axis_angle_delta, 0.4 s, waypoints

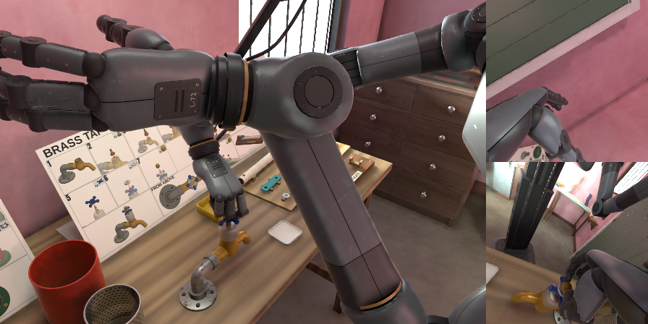R 549 -75 168, 0 0 -100, -68 73 0, 4, tips 15 30 107, 25 58 108, 6 44 68, -13 40 60. L 622 244 625, 93 -33 17, -33 -94 -2, 96, tips 17 13 122, 29 -106 123, 6 -107 125, -18 -107 121. Base. Camera 408 544 721, 14 -82 -55, -98 -18 0

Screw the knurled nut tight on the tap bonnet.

right position: 0.2 -0.1 0.0; rotation: 0.01 0.00 -1.00 45.7; gripper: 0.0; thumb: 0.4 1.5 -0.6; index: -0.1 -1.4 -0.8; middle: 0.0 0.1 -0.4; ring: 0.0 0.1 -0.2
left position: 0.0 0.1 0.0; rotation: -0.93 -0.14 0.34 0.1
base: 0.0 0.0 0.0
